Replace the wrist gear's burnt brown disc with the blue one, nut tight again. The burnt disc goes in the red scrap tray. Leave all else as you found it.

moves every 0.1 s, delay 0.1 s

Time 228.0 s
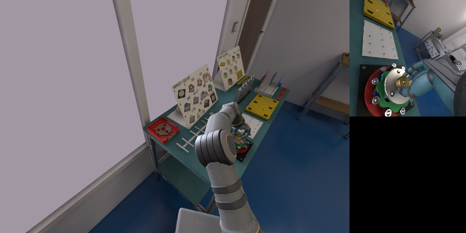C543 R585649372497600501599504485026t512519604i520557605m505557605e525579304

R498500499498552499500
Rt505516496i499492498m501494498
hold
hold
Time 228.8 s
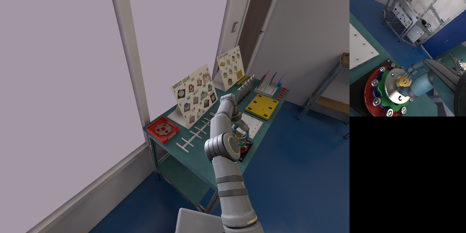C543 R584649372499600501576502435026t513520604i521558605m506558605e535596314

R500499500500499500500t500503500i500498500m500499500
R501500500500496500500t500499500i500501500m500501500
R501500500500490500500t500499500m500501500
R501500500500470500500t500498500i499502500m500502500
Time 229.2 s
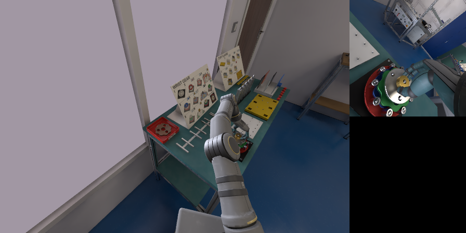C543 R584649372499600501577502436028t513518604i521559606m506559605e535596314

R501499500500449500500t500498500i500502500m500502500
R500499499500431500500t500496500i500504500m500504500
R500500498500422500500t500498500
R500501497500419500500i500503500
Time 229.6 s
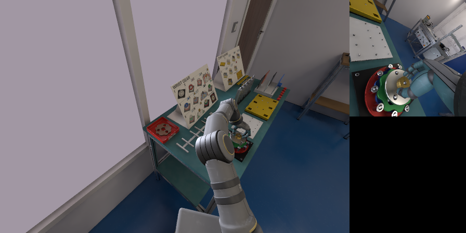C543 R585649372498600500599502484034t513516604i521562606m506563605e526585308

R499501498500419500500t500499500i499501500
R499501498501426500500
R499499500502433499500
R499498501502439499500e570475469
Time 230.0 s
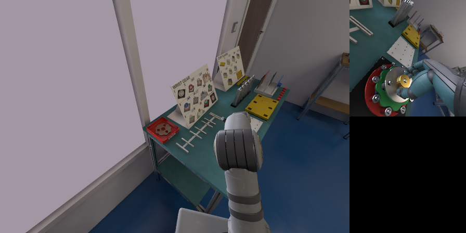C543 R585650371497600497577504564037t513515604i520563606m506564605e533567295

R500497501502443499500e570486473
R501497501502444500500i501501500e568496477
R501497501502443500500
R501497502502436501500i501500499
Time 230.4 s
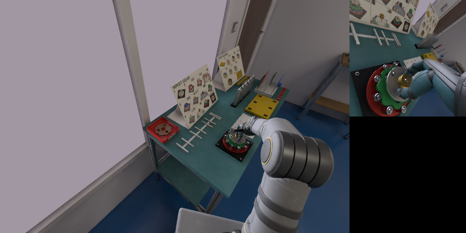C543 R585650371500600496524504597037t513514604i520564606m506564605e554561287

R501496503502428502500
R502496503502422503500
R503496502502420503500
R503497500502420503500i499500501
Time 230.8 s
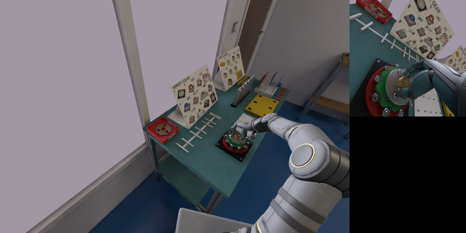C543 R585650373502600497449503586037t513515604i521564605m506564605e573568285

R503499499501425502500
R503501498500446501500
R502502497499469501500
hold
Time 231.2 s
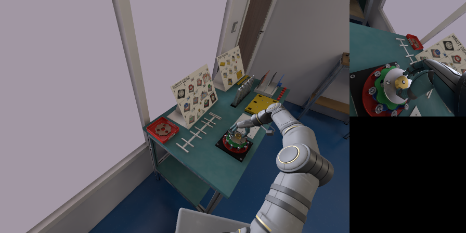C543 R585649373502600500404501529038t513514604i520564606m506564605e581586296

R501500498
hold
hold
hold
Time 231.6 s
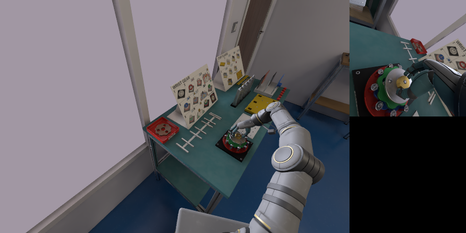C543 R586650373501600499403501522038t513514604i520564606m506564605e581590299

Rt500503500i500496500m500497500
R500500501t500505500i500494500m500495500
R500500501500501500500i500494500m500495500
R500500501500502500500t500504500i500495500m500495500
R500499500500504500500t500501500i500498500m500496500
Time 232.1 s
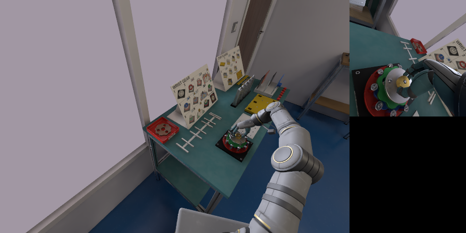C543 R586650373501600499403501523029t513518605i520559606m506559605e581591299

R501499500500510500500t500505499i500496499m500498499
R501499500500530500500t500512497i499493498m499496498
R501499500500552500500t501517496i499491497m499493497
R500499499500569500500
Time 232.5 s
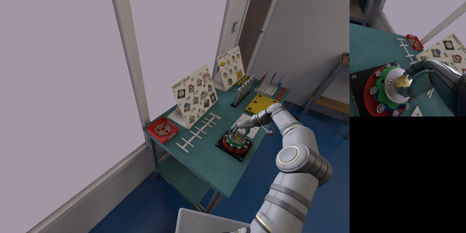C543 R586650373501600499408501540026t513519604i520558606m505557605e581587297

R500499499500577500500t501517496i499490498m500494498
R500500498500581500500
R500500498500580499500t503517496
R501500498500573499500
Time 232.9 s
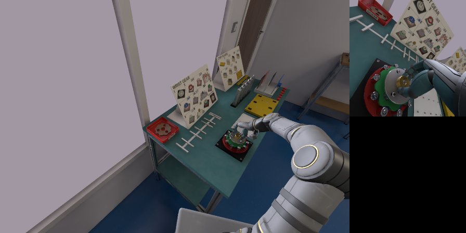C543 R585650373500600497467503595025t510519604i521556606m505556605e575569285

R501500498501565499500
R500500499501559500500e430492516
R500500499501557500500
R500501500501557499500t505515496i497489497m500492498e426514524
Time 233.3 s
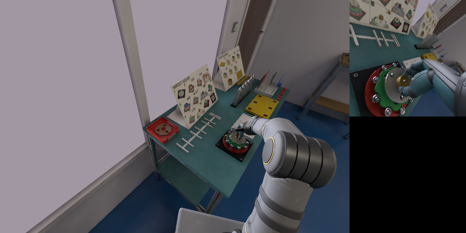C543 R586650372498600497538503592025t512521604i521558606m505558605e555561286

R500500500500559498500
R500499501499566497500
R499499501499573497500
R498499502499578497500
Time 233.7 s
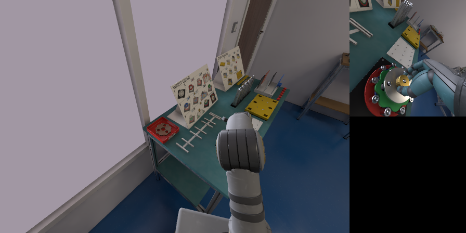C543 R586650372495600499587504548025t515520604i520558606m505556605e533566295

R498499502499580497500t500516496m500496499
R498499502499580497500
R498500501498573498500
R497501500498552499500
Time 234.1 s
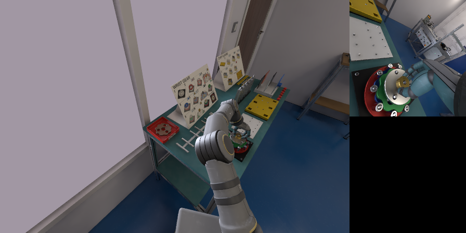C543 R585649372498600502593503464025t511519604i520556606m505556605e526584307

Rt506518496i499491498m500494498
hold
hold
R499500500
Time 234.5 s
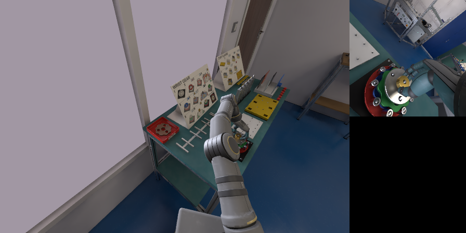C543 R584650372499600502576502435025t512520604i520557606m505557605e535595314

R500500500499500500500t505515496i498490497
Rt505516496i498489497
hold
Rt502511498i498492498m500496499
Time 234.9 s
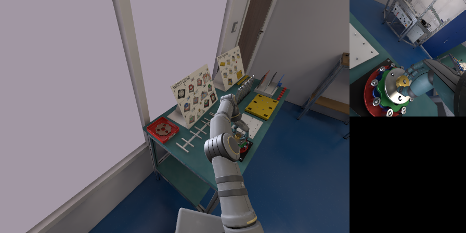C543 R584650372499600501576501434025t513520604i520558606m505557605e535596314

Rt500503500i500498500m500499500
R500500501500499500500t500499500i500501500m500501500
R500500501500496500500t500499500i500501500m500501500
R501500501500489500500t500498500i500502500m500502500
R501499500500468500500t500498500i500502500m500502500
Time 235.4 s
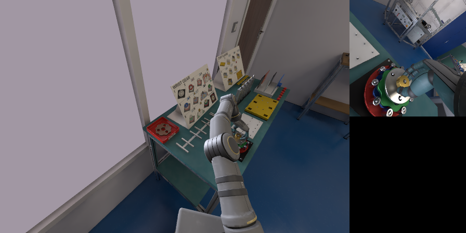C543 R584650372499600501577501436029t513518605i520560606m505559606e535596314

R501499499500446500500t500495499i500507499m500506499
R500499498500430500500t500497499i500505499
R500500498500422500500t500498500i500502500m501504500
R500501498500419500500m501501500
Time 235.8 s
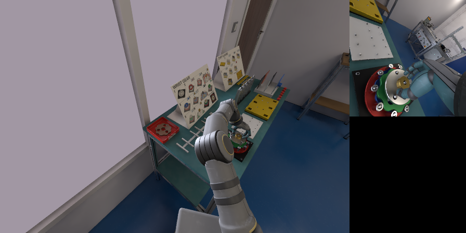C543 R585649372498600500599502486038t513514604i520565605m505564605e526585307

R499502498500420500500i500499500
R499501498501426500500
R498499500502433500500
R496498503502439500500e570476470
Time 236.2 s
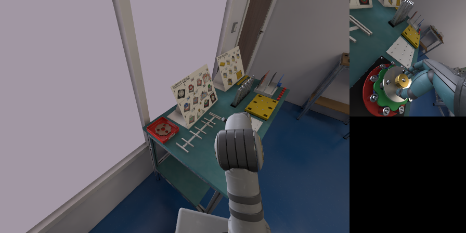C543 R586650371497600497576504565038t513514605i518564605m506565605e533567295

R499498502502443499500e569487475
R501497501502444499500i501500500
R502497502502442500500e566507483
R502497503502435501500
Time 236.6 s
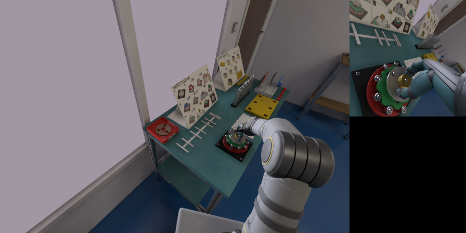C543 R585651371500600497523503597038t513514605i520564605m506564605e554561287

R501496503502427502500
R501496502502421502500
R503497501502419502500
R503498500501420502500t499500500i499500500
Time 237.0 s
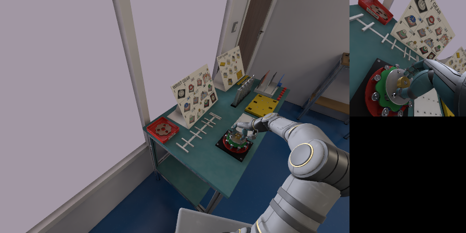C543 R585650373502600498448503585037t513514605i521564605m506564605e573568286

R503500498500427502500
R503501497500448502500
hold
R502501497499488501500
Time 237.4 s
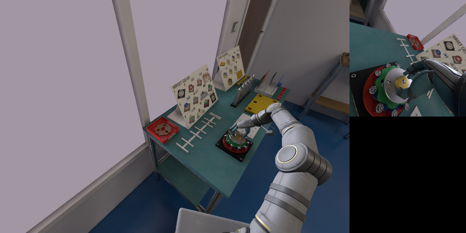C543 R586649373502600500404501528038t513514605i520564605m506564605e581586297

hold
hold
R500500500
hold
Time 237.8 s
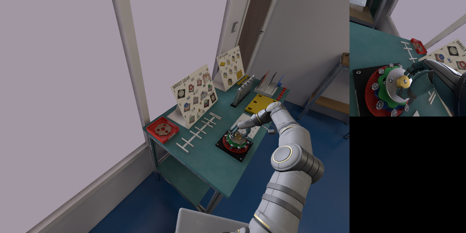C543 R586650373501600499403501522038t513514605i520564605m506564605e581591299

Rt500504500i500497500m500497500
R500499500t500505500i500495500m500496500
R500499500500501500500t500505500m500496500
Rt500505500i500495500m500496500
R501499500500502500500t500504500i501500500m500496500
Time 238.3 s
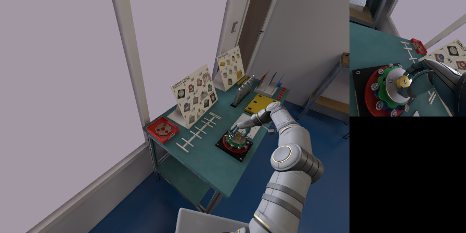C543 R586650373501600499403501523029t513518605i520560605m506561605e581590299

R501500500500504500500t500500499i500499500m500498500
R500500500500512500500t500506498i499496499m500498499
R500500500500533500500t501512497i499493498m500495498
R500499500500554500500t501517496i499491498m499493498
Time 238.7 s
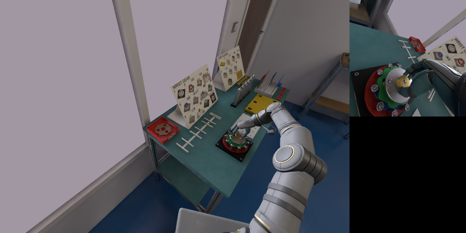C543 R586650373501600499405501530027t513519604i520559605m506559605e581589298

R500499499500570500500i499492498
R499499499500578500500
R499500498500581500500t502517496
R500500498500579499500
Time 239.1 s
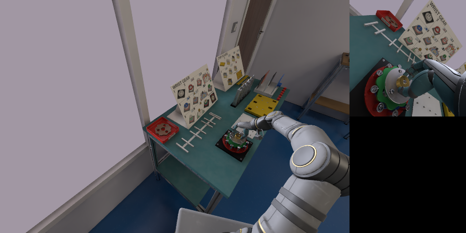C543 R586650373500600497459502591025t511520604i520557605m505557605e574568285

R500500498501572499500t504517496
R500500499501564499500
R499500499501558500500e430493516
R499500500501557500500
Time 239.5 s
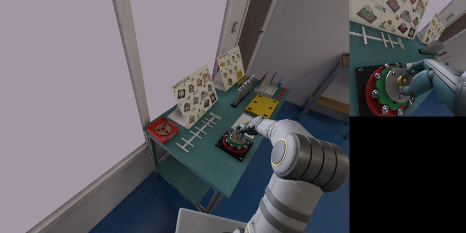C543 R586650372499600497525503597025t512522604i520559605m504559605e559561285

R499500500501557499500e425515525
R500499501500560498500t503513496i498490498m501492497
R500498502499567497500
R500498502499574497500
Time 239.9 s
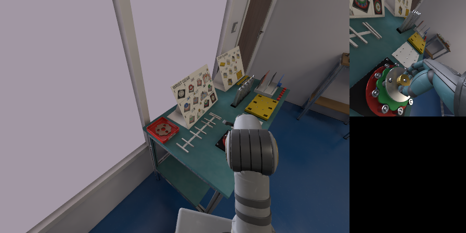C543 R585650371496600499578504563025t513522604i520560605m505559605e537564292

R499497502499579496500m500494498
R499498502499580497500
R498498502499579497500
R498499501498571498500t503517496i499493499m500496499
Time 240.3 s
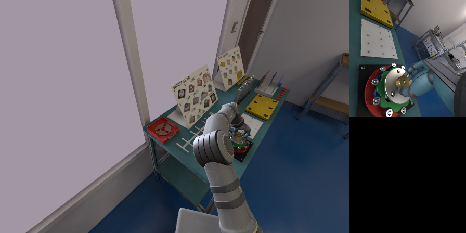C543 R585650372497600501598504483025t512520604i520558605m505557604e524581304

R498499500498549498500
hold
hold
R500499500499503500500t506516496i499491498m500493498
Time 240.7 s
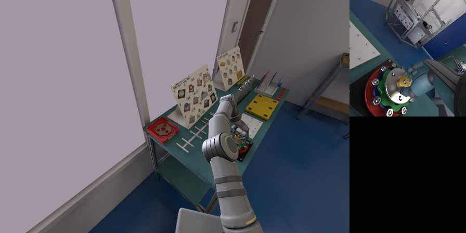C543 R584650372499600502576502436025t511521604i520559606m505559605e534595314

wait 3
Rt503510498i499494499m500496499
Rt501502500i500499500m500499500
R500499500499497500500t500499500i500501500m500501500
R500499500499491500500t500499500i500502500m500502500
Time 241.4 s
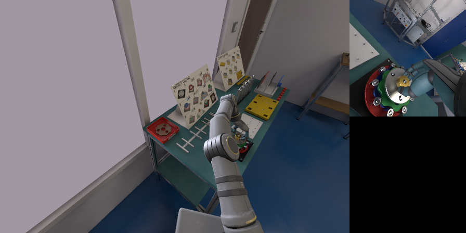C543 R584650372499600501575502434026t512520604i521559606m505559605e535597314

R500500501500472500500t500499500i500502500m500502500
R501499501500451500500t500498500i500503500m500502500
R500499499500434500500t501496500i500504500m500504500
R500500498499426500500
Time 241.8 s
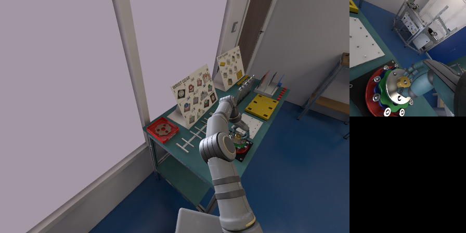C543 R585650373498600501592502462032t511518605i521562606m505562605e526587308

R499501497499423500500m500502500
R499502497500422499500
R498502498500426499500
R498501499501432499500
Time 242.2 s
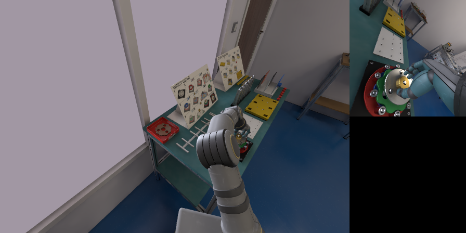C543 R586650372497600498591503542037t512515604i520565606m505564605e530569296

R496499502502437500500i501499499e570470469
R495498505502441500500i502498499e571482472
R500497503501444499500i502499500e569493477
R502497502501441500500
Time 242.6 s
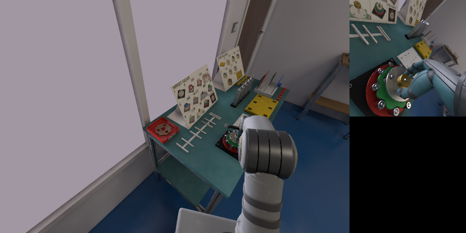C543 R585651372498600497550503586037t512515604i520564605m505563605e546561289

R501496502501434501500m501501500
R501496502502440502500m501501500
R501496502503459502500
hold
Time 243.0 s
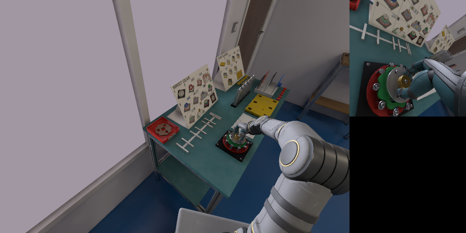C543 R585650372501600496487504599037t514515605i521563605m506564605e566564285

Ri499501500
hold
R501500500
hold
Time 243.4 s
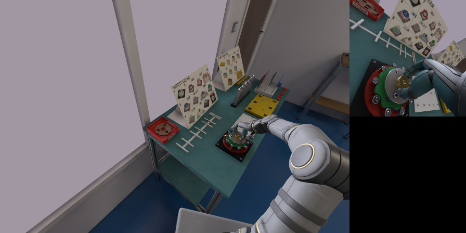C543 R586649372501600499469501595037t513515604i520564605m506564605e571566284

Rt500505500i500495500m499495500
hold
R500500500500501500500t500505500i500495500m500495500
Rt500504500i500495500m500495500
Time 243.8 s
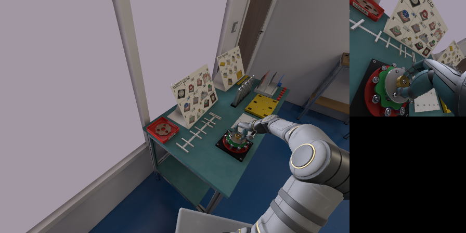C543 R586650372501600499469501595031t513518605i520561605m505561605e571566284

R500500500500504500500t500505499i500497499m500498499
R500500500500507500500t501517495i499492498m500493497
R500500499500518500500t503528490i498487496m499488495
R500500499499535500500t504530488i498485496m499486495
